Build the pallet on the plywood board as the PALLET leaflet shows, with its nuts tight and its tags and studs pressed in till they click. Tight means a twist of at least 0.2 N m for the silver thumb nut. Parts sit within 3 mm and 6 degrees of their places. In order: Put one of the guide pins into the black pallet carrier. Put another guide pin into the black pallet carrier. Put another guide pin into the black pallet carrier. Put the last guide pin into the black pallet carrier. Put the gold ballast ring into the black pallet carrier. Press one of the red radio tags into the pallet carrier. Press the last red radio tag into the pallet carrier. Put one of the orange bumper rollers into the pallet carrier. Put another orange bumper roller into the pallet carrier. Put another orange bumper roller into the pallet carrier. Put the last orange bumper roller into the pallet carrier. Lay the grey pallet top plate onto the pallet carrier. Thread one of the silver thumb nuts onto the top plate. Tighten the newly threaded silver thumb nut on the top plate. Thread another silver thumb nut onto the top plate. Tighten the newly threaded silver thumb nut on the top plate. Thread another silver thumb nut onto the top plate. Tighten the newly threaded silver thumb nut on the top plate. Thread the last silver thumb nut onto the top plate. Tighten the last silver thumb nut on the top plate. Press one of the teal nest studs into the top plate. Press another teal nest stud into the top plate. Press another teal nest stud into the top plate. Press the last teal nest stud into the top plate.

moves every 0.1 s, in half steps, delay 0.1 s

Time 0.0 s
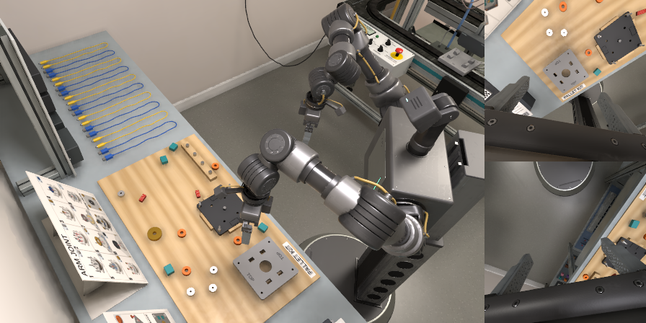C552 R570744478500600500478500402110e591675536 L519729379500600500522500598110e573664348

hold
R500496500 L500496500
R500490500e500490500 L500490500e500490500
R500480500e500480500 L500480500e500480498
R500470500e498470500 L502470500e500468498
R502460500e500462500 L502460500e500462500
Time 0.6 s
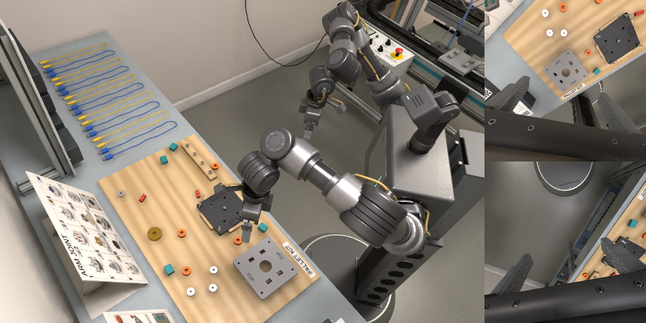C552 R570740478500600500478500402110e591671536 L519725379500600500522500598110e573660348

R502450500e502454500 L500450500e501454504
R500444500e506448499 L500442500e503450508
R500450500e504452499 L500448500e503452504
R500456500e500456500 L500456502e500456500
R500458500e498458500 L500460500e500458498
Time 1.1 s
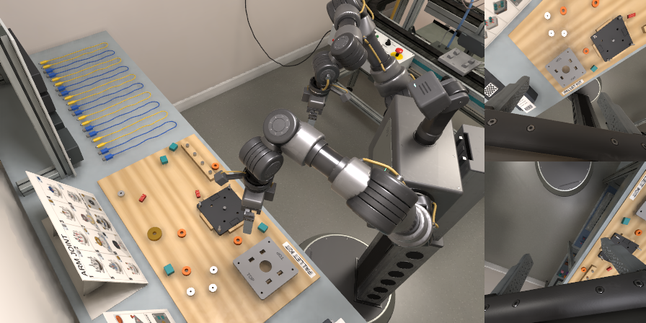C552 R570727477500600500478500402110e592659536 L519712379500600500522500598110e574648349

R500456500e500456500 L500456500e500456500
R500454500e502454500 L500454500e500454502
R502456502e500456500 L502456502e500456500
R502456502e500456500 L502456500e500456500
R500458500e498458500 L500456500e500456498
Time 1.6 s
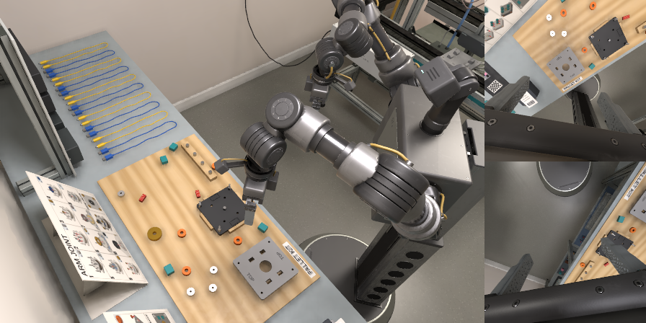C552 R570716478500600500478500402110e592648536 L519701379500600500522500598110e574637349

R500456500e500454500 L498454500e500454500
R500454500e500454500 L500456500e500456500
R500456500e500456500 L500458500e500458498
R500456500e500456500 L502456500e500456500
R502458500e500458500 L500456500e500456500
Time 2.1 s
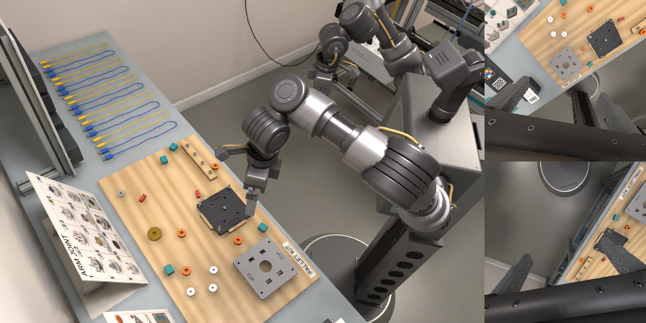C552 R570704478500600500478500402110e592636536 L519690379500600500522500598110e574625349

R500456500e500458500 L500456500e500456500
R500456500e500456500 L500456502e500456500
R500456500e500456500 L500456500e500456500
R500456500e500456500 L500456500e500456498
R500456500e500456500 L502456500e500456498
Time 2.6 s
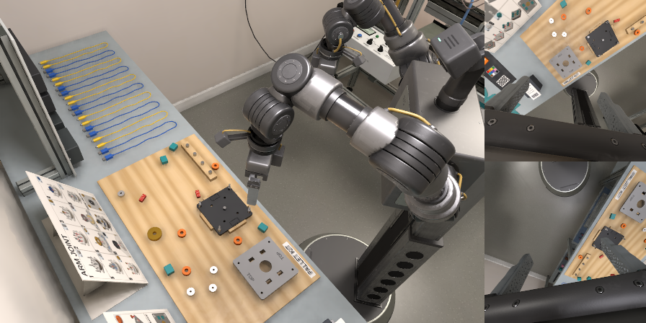C552 R570693478500600500478500402110e592625536 L518678379500600500522500598110e574614349

R500456500e500456500 L502456500e500456498
R502462500e498460500 L500460500e497458496
R502470500e494466503 L500470500e497462492
R500480500e494476503 L500480500e497474494
hold
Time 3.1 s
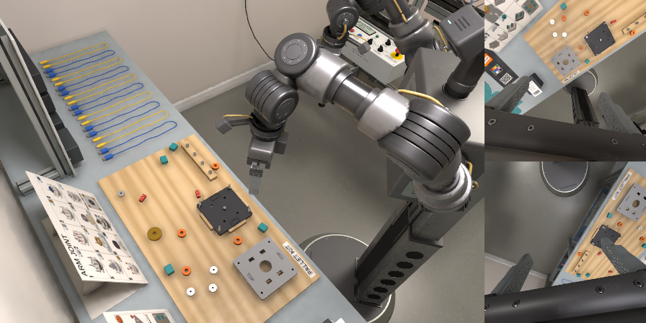C552 R570685477500600500478500402110e591617536 L519670379500600500522500598110e573606348

hold
hold
hold
hold
B502500499
B509500496
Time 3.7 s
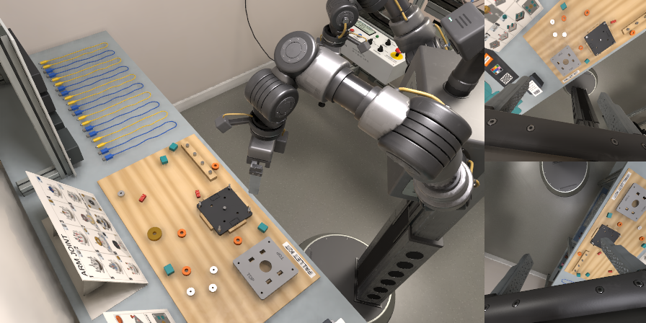C552 R570684477500600500478500402110e591615536 L519669379500600500522500598110e573604348

B520500491
B531500485
B541499481
B550499477
R493502507 L491502507 B557499475
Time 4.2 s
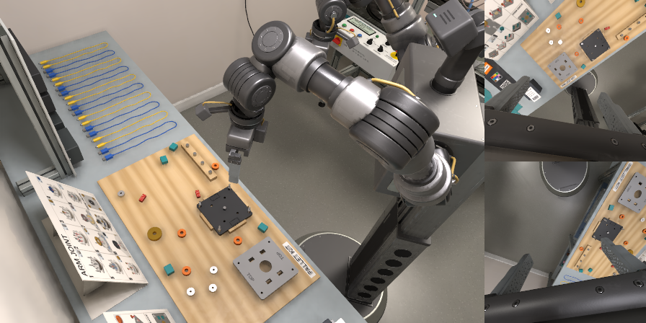C552 R558684485500600500473500404110e579615544 L502669389500600500527500596110e550604357

B562498472
B565498470
B565498472
B564498472
B561498472
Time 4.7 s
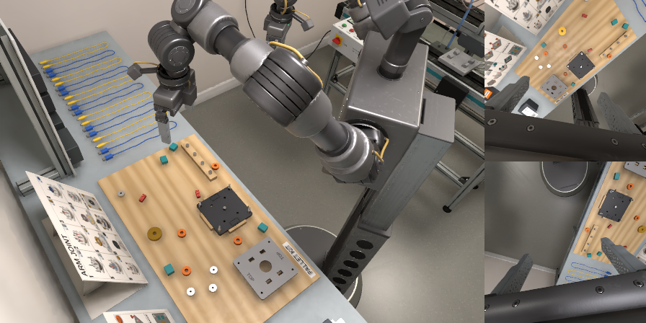C552 R530684506500600500463500407110e558615562 L464669416500600500537500593110e509604379

B556499475
B549499479
B541499482
R507496495 L509496495 B530499486
B520500492
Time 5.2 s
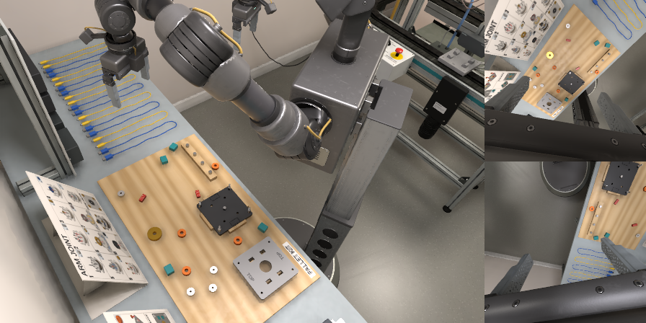C552 R511685523500600500455500410110e546615574 L437670439501600500545500590110e484604395

hold
B502500503
B499500511
B499500522
B500500532
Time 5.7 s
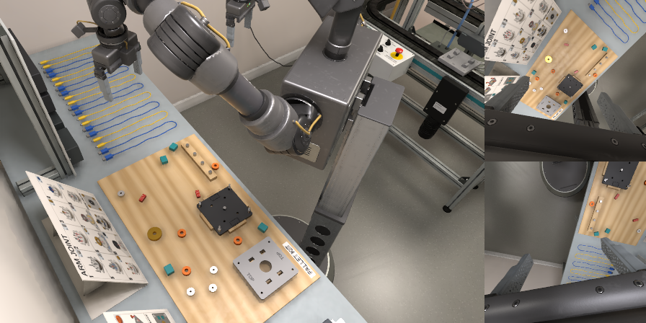C552 R508684524500600500456500410110e541615576 L434669440500600500544500590110e480604397

L494502499 B500500541
L495502497 B500500549
R499500496 B500500557
B500500564
R503498495 L505498495 B500500570
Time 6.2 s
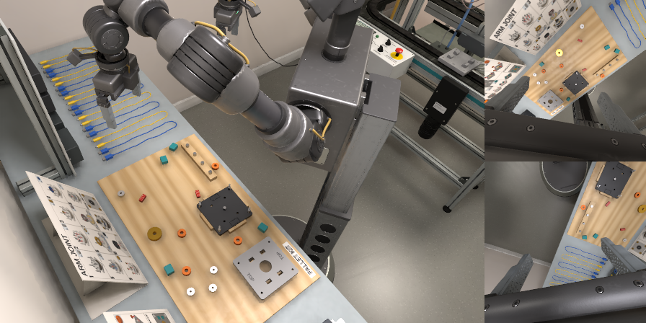C552 R498684512500600500471500404110e523615568 L439670417500600500529500596110e492604381

B500500574
B500500577
L498500500 B500500579
R500500500 B500500581
B500500580
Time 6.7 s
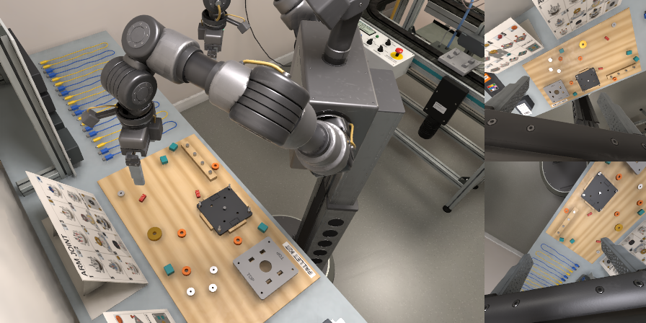C552 R488684483500600500502500400110e492615542 L461669374500600500498500600110e525604355

B500500579
B500500577
B500500572
B500500567
B500500561
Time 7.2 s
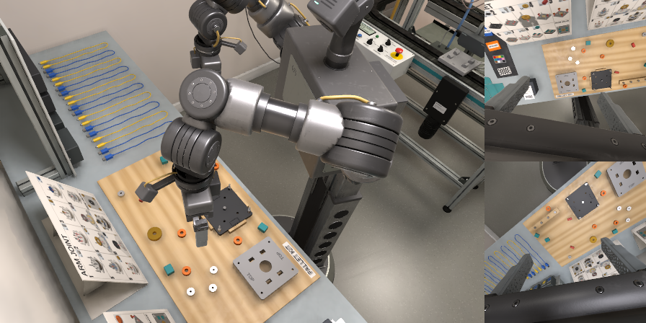C552 R487684454500600500530500405110e474615513 L492669343500600500470500595110e558604343

B500500555
B500500547
B500500539
R499500504 L498500502 B500500529
B500500520
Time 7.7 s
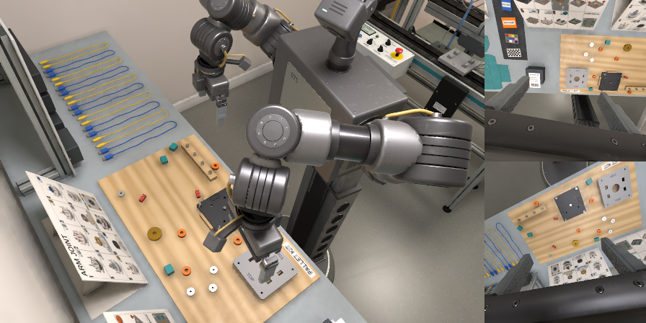C552 R490684438500600500546500411110e468615496 L514669329500600500454500589110e576604341

L497498505 B500500510
L495498505
hold
hold
hold
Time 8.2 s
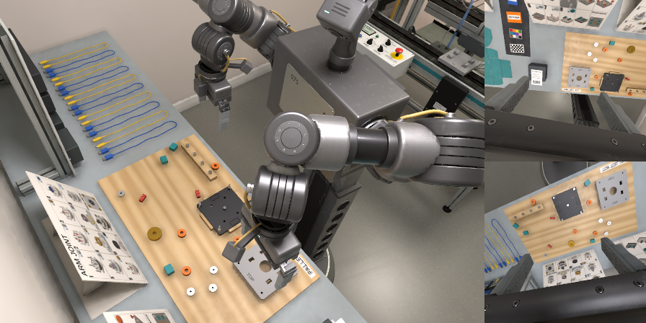C552 R490684435500600500549500413110e466615492 L519669327500600500451500587110e580604341

hold
R499520504500506500500e495502507 L503518504500506500500e507502495
R496544513500512500500e492506513 L504540512500514500500e514510482
R489576522500520500500e487510520 L505568520500524500500e517526465
R486598528500526500500e484514518 L504588526500532500500e513538454
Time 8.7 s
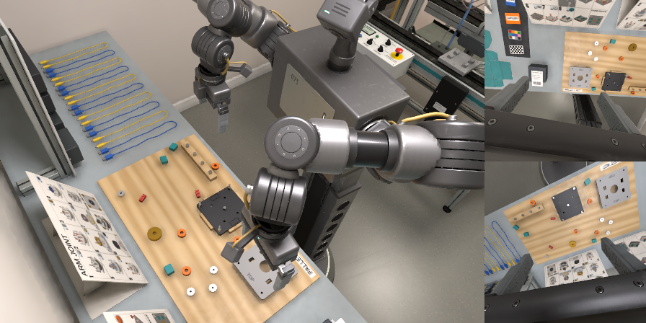C552 R490690437500600500544500410110e465616494 L519675329500600500457500590110e582607338

R486610532500528500500e471534510 L506602529500536500500e509542452
R486612532500530500500e458556500 L508606529500538502500e502544455
R486612530500530500500e452570493 L508606529502538502500e494548456
R485614533500530500500e452576491 L506606529502540500500e483558454
R486616532498530500500e454582492 L507608531500540500500e475570451
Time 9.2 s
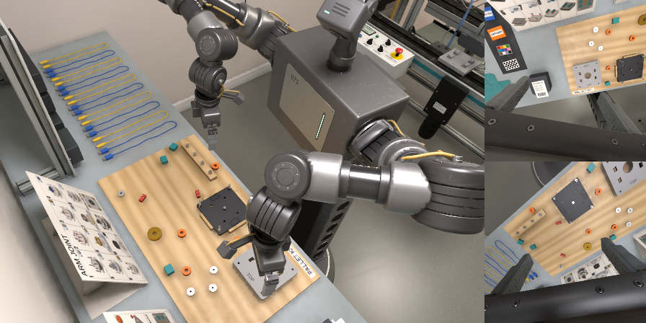C552 R486718444500600501520501402110e455630494 L521701336500600500487500599110e581619326

R486614532498530500495e459586494 L509606531500538500500e472568458
R489612534500530500500e463588495 L508606529500538502500e470572462
R491610538500530500482e465592499 L508604529500538502500e465574467
R496612543500530500500e468598505 L511608531500538500500
R498610545500530502482e473598506 L509606531500538500500
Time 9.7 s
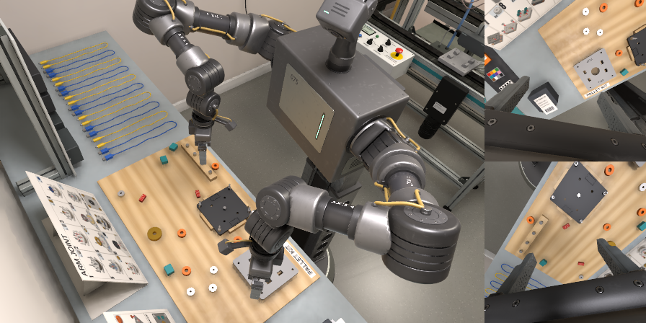C552 R483748453500600500493500400092e445654493 L523728343500600500522500598110e572637317

R503610550500530502500e478602513 L509608531502538500500e459582480
R505606552500528500476e483602523 L506604529502538500500e461590481
R508606553500528500500e488604532 L508608529500538500500e458586488
R509604551498528500476e494602539 L508604529500538502500
R509606551498528500500 L511604531500538502500e465594497
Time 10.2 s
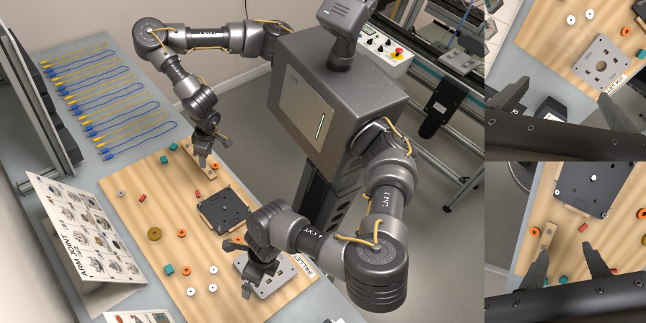C552 R484775466500600501468501405047e441680499 L525756351500600500553500585110e561657314

R507602549500526500494 L508600529500536500500e469596498
R505582534500518502500 L505580523500528500500
R503560518 L504556516500520502500
R501534504 L503528506
L502510502
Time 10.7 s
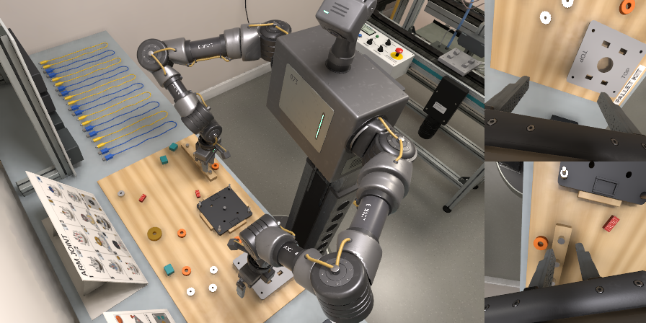C552 R485797474500600500454500411034e443698507 L526776357500600500573500569110e555674315

L502500500500500500500
hold
hold
R508514503
R515528506500500498500
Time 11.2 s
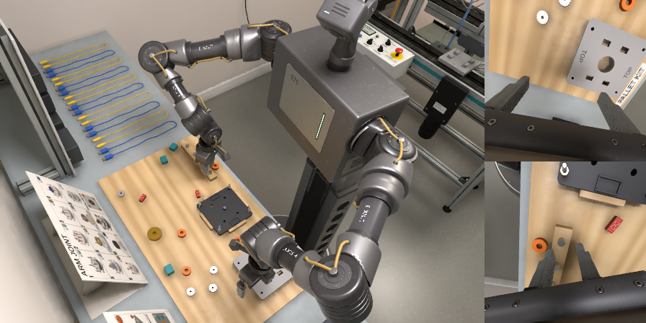C552 R485797474499600500454500411034e443698507 L526777357500600500573500569110e555674315

R513538504
R505538503
R500524500
R500510500
hold
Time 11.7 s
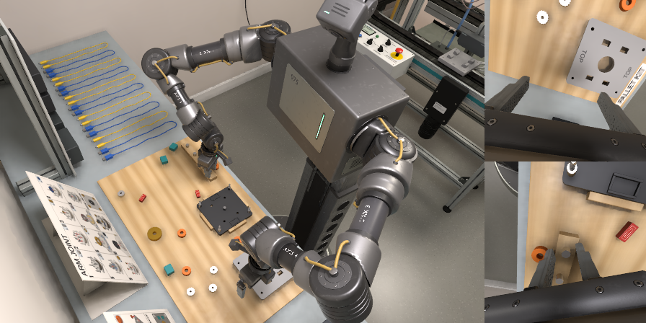C552 R487805475500600500454500411034e445705508 L526776357500600500573500569110e555674315

R502500500500500500466 L500500500
hold
hold
hold
hold
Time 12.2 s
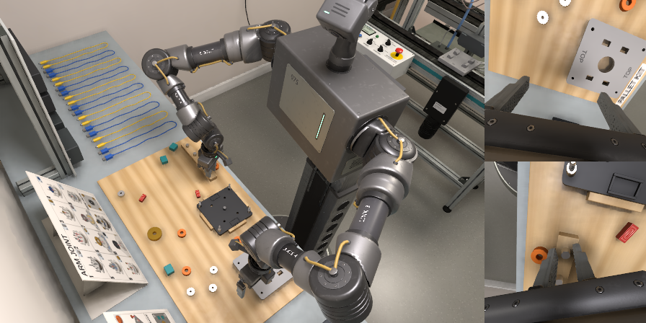C552 R487805475500600500454500411013e445705508 L526776357500600500573500569110e555674315

hold
hold
hold
R500478500
R500454498500502500500
R506426489500506502500
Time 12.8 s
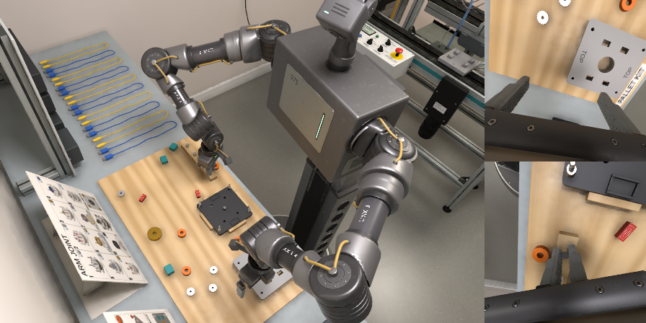C552 R487801475500600500453500412012e444702508 L526776357500600500573500569110e555674315

R516414473500514502500e491434437
R531436451500526500500e504448404
R543468431500534500500
R549492422502540500500
R549498420500540500500
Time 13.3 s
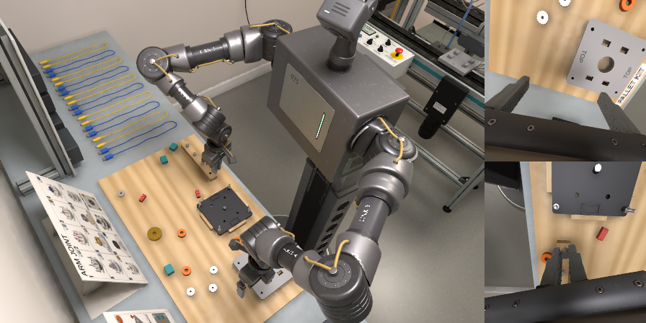C552 R495788462500600500434500425012e446692484 L526777357500600500573500569110e555674315

R549500422500540500500
R549500422500540500500
R549500420498542500500
R549500422498542500500
R549504422498540500500e546504427
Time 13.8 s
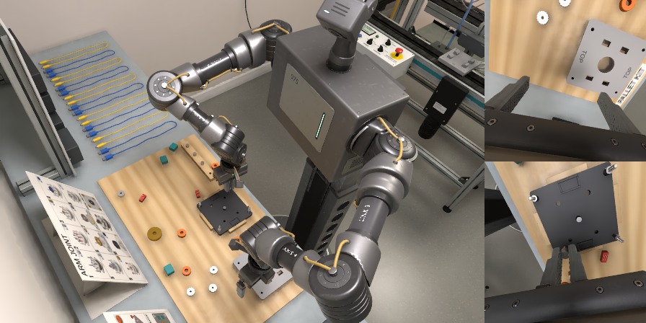C552 R508788442500600500412500453012e457694461 L526776357500600500573500569110e555674315

R546514427500538500500
R531536449500526500500
R515556476498514500500
R503548493
R500526500
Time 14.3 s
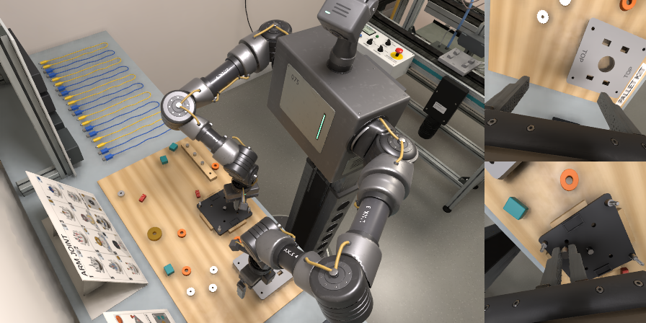C552 R515797431499600500404499472012e465702453 L526777357500600500573500569110e555674315

hold
hold
hold
hold
hold
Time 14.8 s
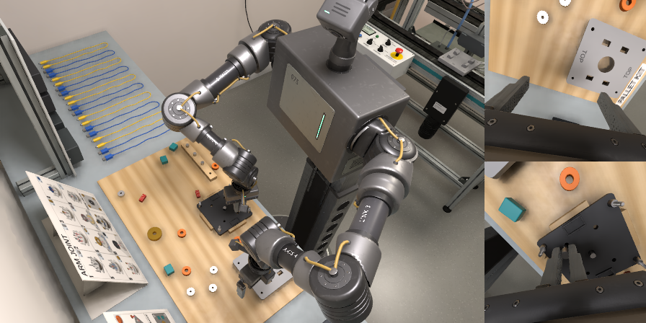C552 R515798431499600499404499471012e465703453 L526777357500600500573500569110e555674315

R496502501502500498500
R496506501
R498510498
R500510500
R500512500
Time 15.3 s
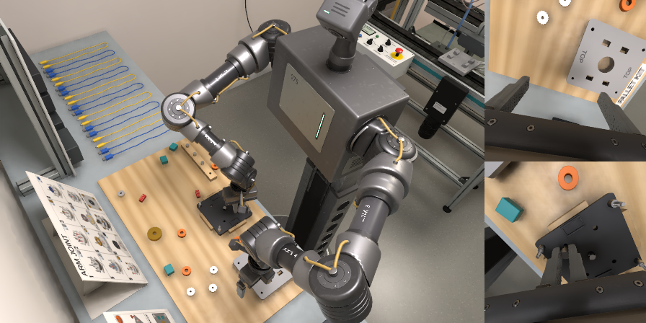C552 R514800431500600500404500471012e465704454 L526777357500600500573500569110e555674315

R500512502
R500512502
R500512500
R500512500
R500512500
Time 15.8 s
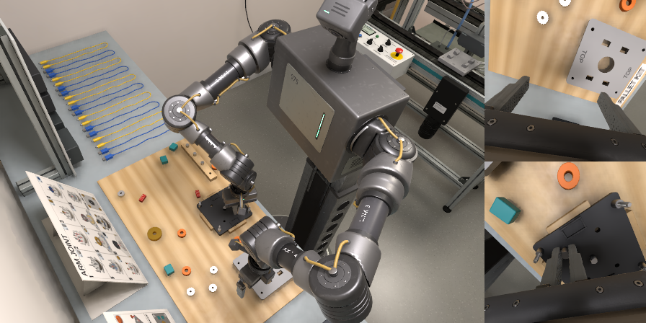C552 R514803431500600500404500471012e465706454 L526777357500600500573500569110e555674315

R500512500
R500508500
hold
hold
R500502502500500500514
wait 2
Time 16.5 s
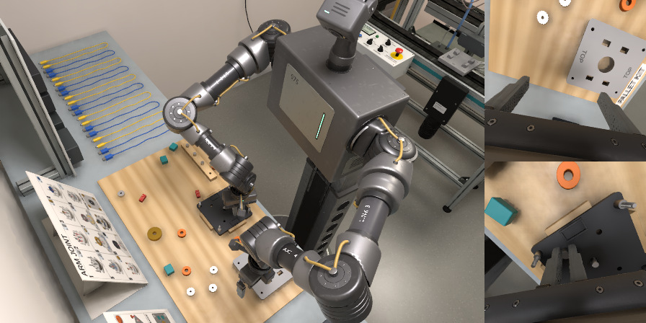C552 R514805431500600500404500471012e466707455 L526777357500600500573500569110e555674315

hold
hold
hold
R500494500
R500478498
R497458505
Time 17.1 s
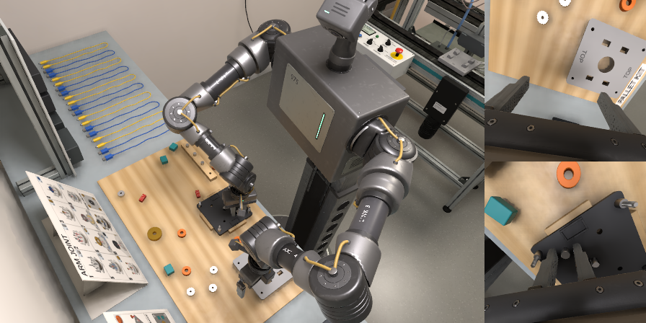C552 R514804431500600500404500471026e465706454 L526777357500600500573500569110e555674315

R485442522
R470438547500498500500
R456458571500496500500
R444484589500496500503e445476579
R439498596502496500500
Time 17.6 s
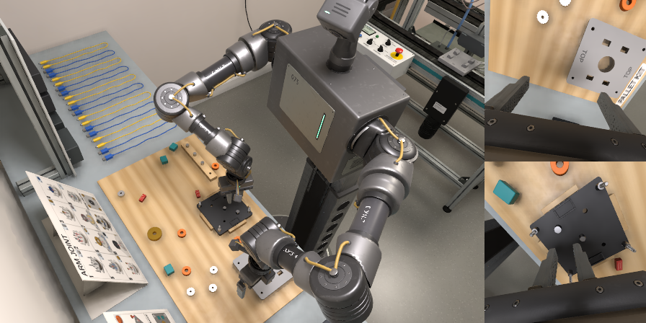C552 R509792439500600500405500470026e458698461 L526777356500600500573500569110e555674315

R437500598502496500505
R439500598502494500500
R439500598500494500500
R441500595500494500500
R439500598500496500500
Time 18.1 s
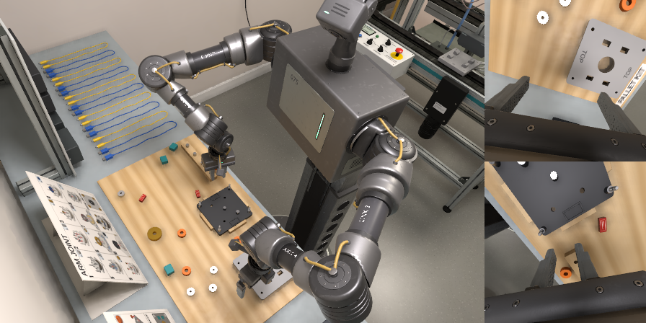C552 R492792466500600500406500465031e443695496 L526777357500600500573500569110e555674315

R441502593500496500500
R446508585500496500503e505502647
R464522558e511516605
R481530533e512522557
R493522509e507518519
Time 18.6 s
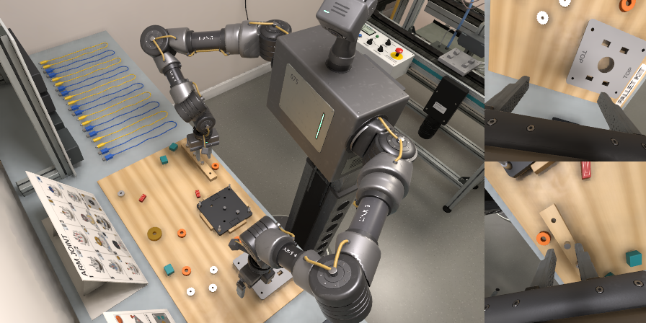C552 R479795485501600500407501463034e444696526 L526776357500600500573500569110e555674315

R498508500
hold
hold
hold
hold
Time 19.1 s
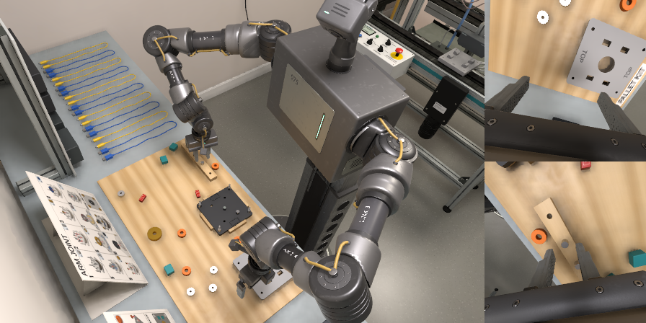C552 R478797486500600500407500463034e444697527 L526777357500600500573500569110e555674315

hold
hold
hold
R500502500
R502516500
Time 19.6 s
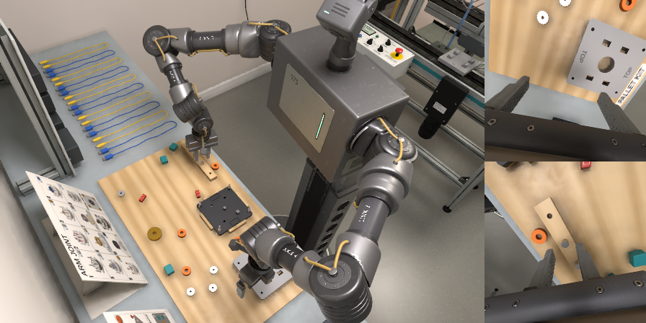C552 R479797486500600500407500463034e444697527 L526777357500600500573500569110e555674315

R502532500
R502540500
R500536498
R500522500
R500508500
